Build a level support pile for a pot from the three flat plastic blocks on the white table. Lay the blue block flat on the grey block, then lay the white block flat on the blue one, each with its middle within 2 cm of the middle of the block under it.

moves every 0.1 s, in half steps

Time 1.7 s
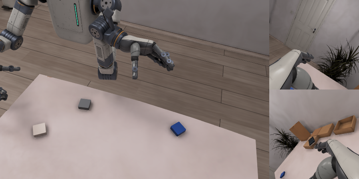C548 R400642381597523497496501400096t515488623i521606624m504606625r487607622l472604602e363663467 L522609369536538415407511465096t515512623i521394624m504394625r487393622l472396602e484660419

hold
Lm500502500
Li498500500m500519499r500511501l500502501
Li496500500m500544485r500542494l502524507
Li495500500m502556462r502564467l506554496
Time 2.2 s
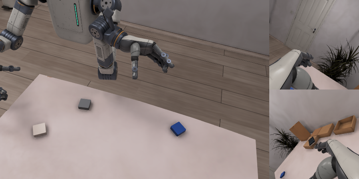C548 R400642381597523497496501400096t515488623i521606624m504606625r487607622l472604602e363663467 L522609369536538415407511465087t515512623i518395624m504426618r487420621l473409608e484660419

Li496500500m502543456r503553448l507562468
Lm502519467r502525452l504540454
Lm501505486l502513464
Lm500502493
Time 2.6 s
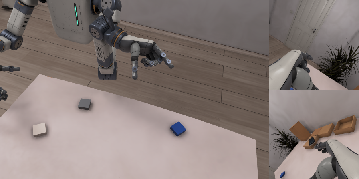C548 R400642381597524497496501400096t515488623i521606624m504606625r487607622l472604602e363663467 L522609369536538415407511465072t515512623i515395624m506456579r490460568l478461564e484660419

Lt500499501i500502501m500500495r500500497l501499494
L505510503t500488501i500510501
L514526504502498501500i500514501
L524548505503496504500t500487501i500509501
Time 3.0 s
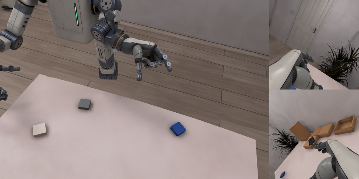C548 R400642381597524497496501400096t515488623i521606624m504606625r487607622l472604602e363663467 L524613370537538415407510464055t515502626i516407625m506456574r490460566l479461560e484662421

L532568506504494506500t500492501i500507501m500500499l500500498
L540584510506492507500t500503499i500502500m500501500l500500499e533538566
L546592511507490508500t500501500e544536571
L549596512509490509500t500488500i500512500m500500499r500500499l500500499e540528570
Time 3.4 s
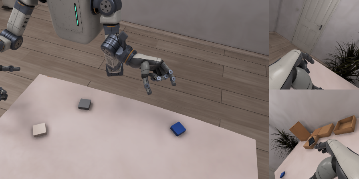C548 R400642381597524497496501400096t515488623i521606624m504606625r487607622l472604602e363663467 L534632372540544420409507459051t515500625i516410625m506457574r490460566l478461559e490670434

L548594511508488511500t500499499i500499500m500500501r500500501l501500500e536520565
L548592511508488511500t500500499e524514558
L548594511508488511500t500505499m500500501r500500501e519512553
L548598511508490511500e525508550
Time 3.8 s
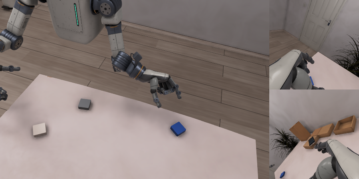C548 R400642381597523497496501400096t515488623i521606624m504606625r487607622l472604602e363663467 L544653374543552426413503451049t515497624i516409626m506457574r490460566l479461559e495673447

L548598511506490510500e521504545
L542588509507490508500e507504532
L536582508506492507500e500502524
L526568506505494504500e506500520
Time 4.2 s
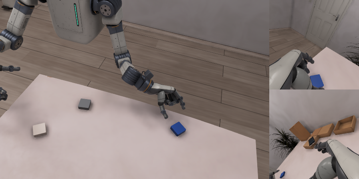C548 R400642381597524497496501400096t515488623i521606624m504606625r487607622l472604602e363663467 L553672377544558431416500446049t515497624i516409626m506457574r490460566l479461559e498674455

L515554505e509500518
L505534503e506500511
L502516501501500503500
hold
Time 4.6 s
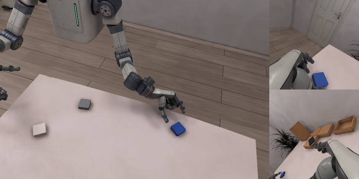C548 R400642381597524497496501400096t515488623i521606624m504606625r487607622l472604602e363663467 L554678377544559432416500445049t515497624i516409626m506457574r490460566l479461559e499674458

hold
L501500498t500499500i500501500
L507508490502500501500t500496500i500503500
L513518482504500502500t500485500i500514500m500500498r500500498l500500499
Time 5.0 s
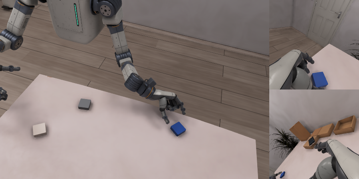C548 R400642381597524497496501400096t515488623i521606624m504606625r487607622l472604602e363663467 L555679376544560433416500445046t515495624i516411626m506457574r490460566l479461559e500674457

L517528477505500503500t500496500i500503500m501500500r500500499l500501500
L518532475507500503500t501484499i501515499m500500498r500499498l500500499
L517530479507500503500t500505500i500496500m500500501r500500501l500500501
L511528485
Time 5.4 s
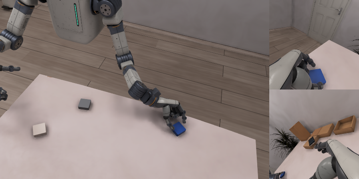C548 R400642381597524497496501400096t515488623i521606624m504606625r487607622l472604602e363663467 L559686371542564436416501445033t516486624i516420626m506457573r490460565l479461559e501673452

L507524490
L505518494
L502510496
hold
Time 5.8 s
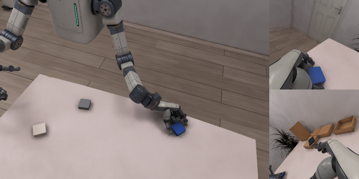C548 R400642381597524497496501400096t515488623i521606624m504606625r487607622l472604602e363663467 L560689370543564436416501445042t515492625i515415626m506457574r490460566l479461560e501673451

L500500500
hold
L500500500
L500504500501498503500
L500510500
L500512500
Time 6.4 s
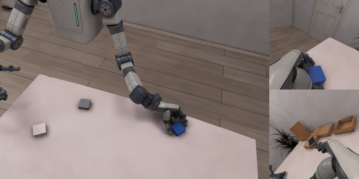C548 R400642381597524497496501400096t515488623i521606624m504606625r487607622l472604602e363663467 L560690370542564436417500445042t515492625i515415626m506457574r490460566l479461560e501673451

L500512500
L500500500
hold
hold
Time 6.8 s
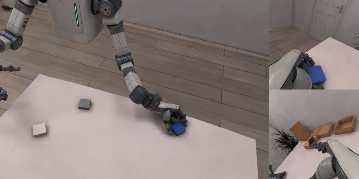C548 R400642381597523497496501400096t515488623i521606624m504606625r487607622l472604602e363663467 L560690370542565437417500445042t515492625i515415626m506457574r490460566l479461560e500673450

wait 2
Ll500501500
L500500500t500495500i500509500
L500498500
Lt500489500i500511500
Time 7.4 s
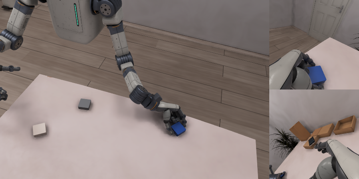C548 R400642381597524497496501400096t515488623i521606624m504606625r487607622l472604602e363663467 L560690370542565436417500445034t515488625i515422626m506457574r490460566l479462560e500673450

Lt500490500i500505500l500499500
Lt500490500i500506500
Lt500501500i500505499
Lt500498499i500510498m500500498r500499498l501500498
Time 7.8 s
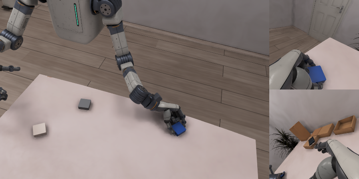C548 R400642381597524497496501400096t515488623i521606624m504606625r487607622l472604602e363663467 L560690370542564436417500445029t515484625i515425626m506457574r490460566l478461560e500673450

Lt501493498i501514497m500500497r500500497
Lt501489498i501510498m500500497l501500497
Lt501486498i501511498m500500497r500500497
Lm500500497r500500497l501500497
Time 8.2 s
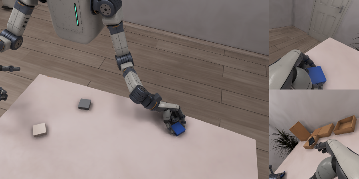C548 R400642381597524497496501400096t515488623i521606624m504606625r487607622l472604602e363663467 L560690370542564436417500445028t515485624i515428625m506457570r490460563l479461557e500673450

Lm500500497r500500497
Lm500500497r500500497l500500498
L500490500m500500497r500500497l500500498
L500474500
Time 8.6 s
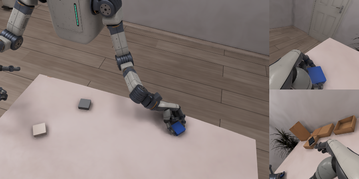C548 R400642381597524497496501400096t515488623i521606624m504606625r487607622l472604602e363663467 L560689370542564436417500445028t515485624i515428625m506456566r490460559l479461554e500673450

L497454501500502500500m500500497r500499498l500499498
L489434504500508500500
L477430507500518500500
L462438511500528500500t500488499m500499498r500499499l500499499e516500532
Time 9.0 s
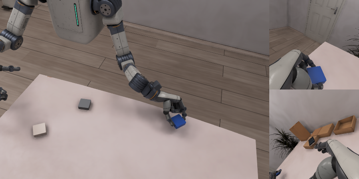C548 R400642381597523497496501400096t515488623i521606624m504606625r487607622l472604602e363663467 L556675371536565433412500453028t515485624i515428625m506456564r490459558l479460552e501672451

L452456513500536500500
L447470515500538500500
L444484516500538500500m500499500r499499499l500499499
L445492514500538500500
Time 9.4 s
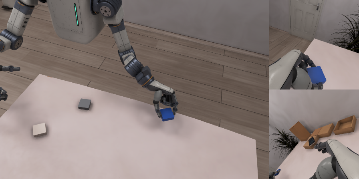C548 R400642381597523497496501400096t515488623i521606624m504606625r487607622l472604602e363663467 L543669374516565425402500479028t515485624i515428625m506455563r490458557l478458551e503673462

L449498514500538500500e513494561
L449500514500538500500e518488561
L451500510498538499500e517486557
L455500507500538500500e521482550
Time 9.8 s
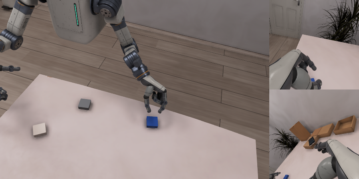C548 R400642381597523497496501400096t515488623i521606624m504606625r487607622l472604602e363663467 L532669376495564424400500507014t515475623i516437623m506455563r490458556l478458551e506671474

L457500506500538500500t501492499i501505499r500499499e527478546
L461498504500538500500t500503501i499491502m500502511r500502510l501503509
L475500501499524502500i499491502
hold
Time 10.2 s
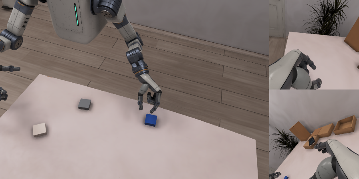C548 R400642381597523497496501400096t515488623i521606624m504606625r487607622l472604602e363663467 L525669377478564426404500528017t515476624i515430625m506457572r490460565l479461559e512667482

Lm500500502r500500502l500500502
L500500500t500502500i500499500m500499501r500500501
L507504508t500513500i500487500
L517512521497496501500t500520500i500480500
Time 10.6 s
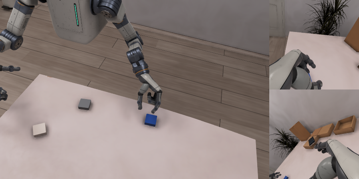C548 R400642381597524497496501400096t515488623i521606624m504606625r487607622l472604602e363663467 L526670378478564426404499528028t515483624i515423625m506456574r490460566l479461559e511666483

L527520537496492500500e490484553
L535528547494490499500e499468568
L536532546493490501500e502462565
L528532535495492502500e496474547
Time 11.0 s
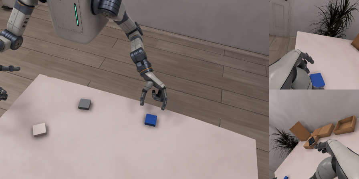C548 R400642381597524497496501400096t515488623i521606624m504606625r487607622l472604602e363663467 L533676387483560422402500521049t515497624i515410625m506456574r490460566l479461559e510661496

L515522520
hold
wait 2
L500500500
L499502497t500499500i500502500
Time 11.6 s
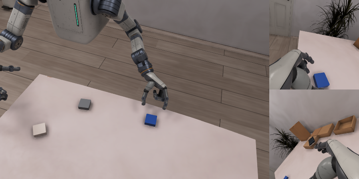C548 R400642381597524497496501400096t515488623i521606624m504606625r487607622l472604602e363663467 L534678389484560422402500520049t515497624i515410625m506456574r490460566l479461559e509659499

L498510486503500499500t500494500i500506500r500500499e511504485
L497520474505500498500t500496500i500504500e515510472
L496530467507500499500t500495500i500505500e510516465
L496534467507500499500t500499500i499500500
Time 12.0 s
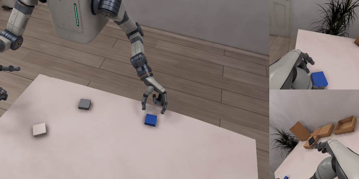C548 R400642381597524497496501400096t515488623i521606624m504606625r487607622l472604602e363663467 L533682384484562424402500520043t515493624i515414625m506456574r490460566l479461559e512661494

L497534474505500498500i500499500
L496532480505502498500i500499500r500500501
L496524489
L499518493
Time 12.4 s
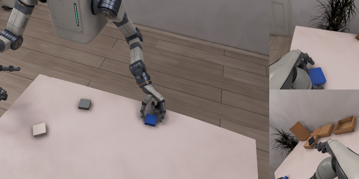C548 R400642381597524497496501400096t515488623i521606624m504606625r487607622l472604602e363663467 L532689380484565426402500521042t515492624i515414625m506456574r490460566l479461559e511664489

L499510497
hold
hold
Lt500499500i500502500
Lt500488500i500513500
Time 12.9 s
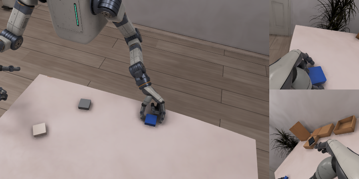C548 R400642381597524497496501400096t515488623i521606624m504606625r487607622l472604602e363663467 L532690380484565426402500521042t515492624i515414625m506456574r490460566l479461559e510665488

hold
Lt500489500i500512500
Lt500497500i500501500
Lt500499500i500504500r500500499
Lt501495499i501508499m500500497r500500497l500500498
Lt501491499i502512498l501500497
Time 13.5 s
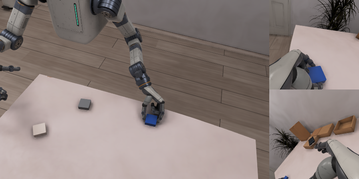C548 R400642381597524497496501400096t515488623i521606624m504606625r487607622l472604602e363663467 L532690380484565426402500521028t515484625i515425626m506456573r490460565l478461559e510665488

Li501511498m500500497r500500497
Lt500487498i501512498m500500497r500500497l501499497
Lm500500497r500500497
Lm500500497r500500497l500500498
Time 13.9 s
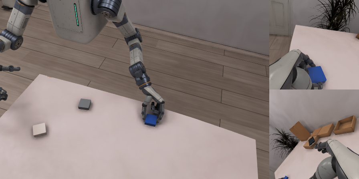C548 R400642381597524497496501400096t515488623i521606624m504606625r487607622l472604602e363663467 L532690380484565426402500521027t515483624i515426625m506456568r490460561l479460555e510665488

Li501512498m500500497r500499497l500500498
hold
L500490500t501488498m500500497r500499497l500499498
L500472500
L495450502500506500500m500500497r500499498l500499498e530484503
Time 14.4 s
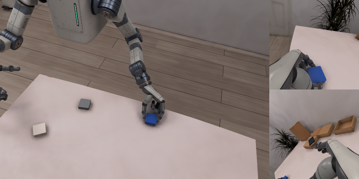C548 R400642381597524497496501400096t515488623i521606624m504606625r487607622l472604602e363663467 L532687380484565426402500521027t515483624i515426625m506456565r490459558l478459552e511664488

L488432503500514500500e549468508
L471432504500524500500e554458512
L455446506500532500500m500499499r500499499l500499499e550454517
L446464506500538500500e545452517
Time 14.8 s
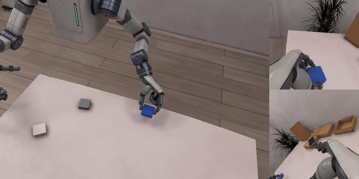C548 R400642381597524497496501400096t515488623i521606624m504606625r487607622l472604602e363663467 L526674381473566430407500536027t515483624i515426625m506456563r490459557l478459551e522656491

L447478504500538500500e542452515
L449490505500538500500e537454511
L449496505500538500500e532460508
L446498506500538500500e522472504
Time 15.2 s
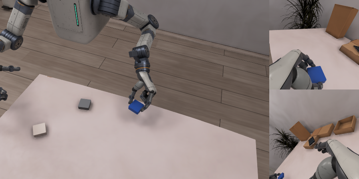C548 R400642381597523497496501400096t515488623i521606624m504606625r487607622l472604602e363663467 L514671382454566440421500561028t515483624i515426625m506455563r490458556l478458551e529647493

L445500509500538500500e513482501
L444500511500536500500e511486501
L443500513500538500500e511488496
L441500512499538502500e512490493
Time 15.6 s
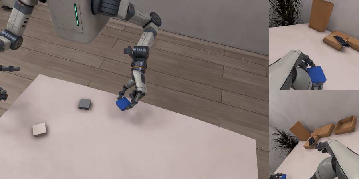C548 R400642381597524497496501400096t515488623i521606624m504606625r487607622l472604602e363663467 L501671385439566455441500581028t515483624i515426625m506455563r490458556l478458551e532644493

L441500512500538500500e512494488
L439500513500538500500e511498481
L439500513500538500500e508506477
L439500513500536500500e508510473
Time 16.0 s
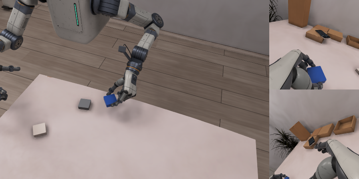C548 R400642381597524497496501400096t515488623i521606624m504606625r487607622l472604602e363663467 L488671389429565474466500594028t515483624i515426625m506455563r490458556l478458551e534644489

L437500512500536500500e514502465
L433502511500538500500e524494454
L433506511500538500500
L431514510500536500500
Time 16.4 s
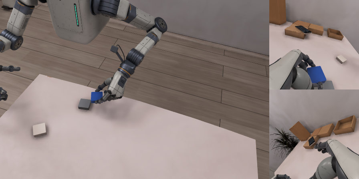C548 R400642381597524497496501400096t515488623i521606624m504606625r487607622l472604602e363664466 L475671392425565492490500599028t515483624i515426625m506455563r490458556l478458551e538643480

L431524510500532500500
L445536509500524500500
L466546506
L483544503
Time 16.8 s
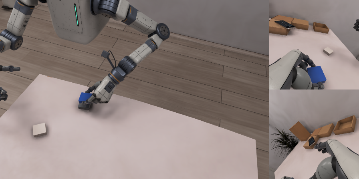C548 R400642381597524497496501400096t515488623i521606624m504606625r487607622l472604602e363663466 L461679395425566508511500599028t515483624i515426625m506455563r490458556l478458551e539645470

L493534501
L499522502
L500510500
hold
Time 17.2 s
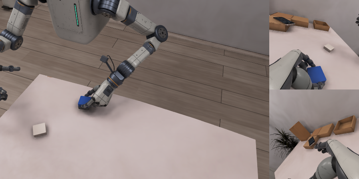C548 R400642381597524497496501400096t515488623i521606624m504606625r487607622l472604602e363663466 L460684395425565508511500599028t515483624i515426625m506455563r490458556l478458551e538647471

hold
hold
L499502502
L499506502
L499510502
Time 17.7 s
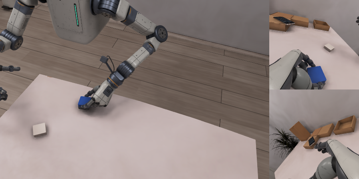C548 R400642381597524497496501400096t515488623i521606624m504606625r487607622l472604602e363663466 L460685395425566508510500599028t515483624i515426625m506455563r490458556l478458551e538647471

L500510500
L500510500
L500512500t500488499i502513498r499499500
L500500500
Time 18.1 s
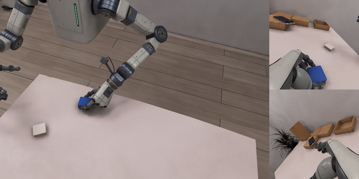C548 R400642381597524497496501400096t515488623i521606624m504606625r487607622l472604602e363663466 L460686395425565508510501599028t516483624i515426625m506455563r490458556l478458551e538648471

Lt497488499
hold
Lt500487498i501512498
hold
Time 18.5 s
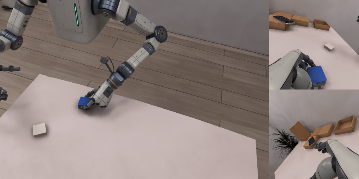C548 R400642381597523497496501400096t515488623i521606624m504606625r487607622l472604602e363663466 L460686395425565508510500599028t514483625i515426626m506455563r489457556l478458551e538648471

hold
Lt500492499i501508499
Lt500498500i500502500
Lt500502500i500499500
Lt500504500i500497500
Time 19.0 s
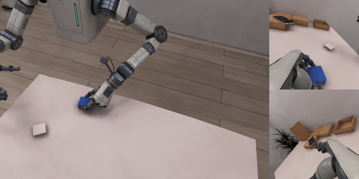C548 R400642381597524497496501400096t515488623i521606624m504606625r487607622l472604602e363663466 L460686395425565508510500599029t515484625i515425626m506455563r489457556l478458551e538648471

Lt500504500i500496500
hold
Lt500501500m500501504r500502502l500501501
Lt500499500m500502507r500501504l501502505
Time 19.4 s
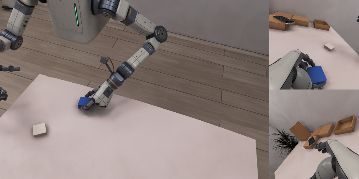C548 R400642381597524497496501400096t515488623i521606624m504606625r487607622l472604602e363663466 L460686395425565508510500599035t515488625i515421626m506455563r489458556l478458551e538648471

L500494500t500506500i500492500m500501508r501503505l500502504
L498482499t500510500i500488500m500500506r500501506l501502506
L495466496m500500505
L486450487499496502500r500499503l501501504
